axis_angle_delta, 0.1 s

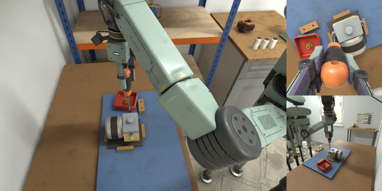R 665 -192 250, 0 0 -100, 50 87 1, 31. Camera 710 239 632, -16 -67 -73, -97 23 0

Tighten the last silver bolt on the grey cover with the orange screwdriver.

position: -0.2 -0.3 -0.2; rotation: -0.01 0.02 -1.00 29.5; gripper: 2.0
